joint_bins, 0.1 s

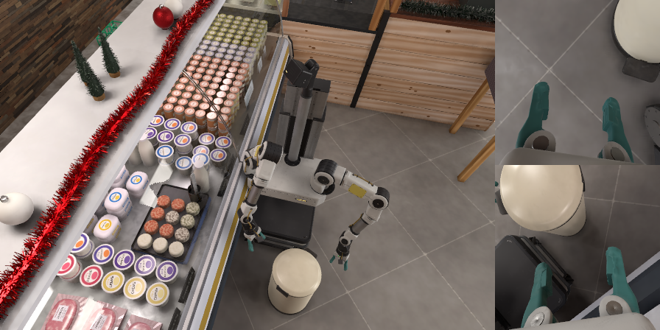R joints -39 30 -37 128 -103 -39 -121, 418 -81 509, 19 38 -90, 88 -48 -1, 72. L joints 78 89 19 107 -9 -23 -94, 292 377 214, 39 3 -92, -37 -91 -19, 71. Torso joints 264. Camera 1104 2 2007, -60 -13 -79, -24 97 3

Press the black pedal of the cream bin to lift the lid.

128 128 128 128 128 128 128 254 128 127 128 128 128 128 128 252 128
